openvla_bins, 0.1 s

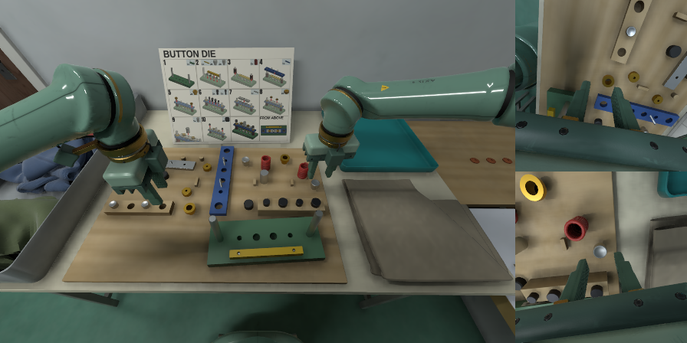R 166 4 539, 0 64 77, 100 -8 6, 38. L -207 42 421, 1 64 77, -6 -77 64, 32. Base. Head 0 50. Camera 498, 0 -64 -77

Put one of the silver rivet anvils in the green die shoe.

128 128 128 128 128 128 88 111 130 142 128 128 128 74 128 128 128 128 128
